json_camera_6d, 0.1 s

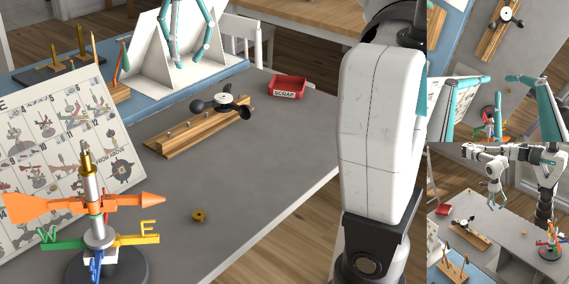R -66 -183 1044, 0 83 56, 73 38 -57, 40, tips 0 -27 199, 23 13 199, -22 13 199. Base. Camera 1462, 0 -83 -55
{"arm": {"position": [-0.066, -0.183, 1.044], "rotation": [0.686, -0.406, 0.603, 0.727, 0.381, -0.570], "gripper": 0.040, "thumb": [0.000, -0.027, 0.199], "index": [0.023, 0.013, 0.199], "middle": [-0.022, 0.013, 0.199]}, "base": [0.000, 0.000, 0.000]}

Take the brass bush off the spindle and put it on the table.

{"arm": {"position": [-0.099, -0.159, 0.962], "rotation": [0.686, -0.402, 0.606, 0.727, 0.378, -0.573], "gripper": 0.039, "thumb": [0.000, -0.025, 0.199], "index": [0.021, 0.012, 0.199], "middle": [-0.020, 0.011, 0.199]}, "base": [0.000, 0.000, 0.000]}
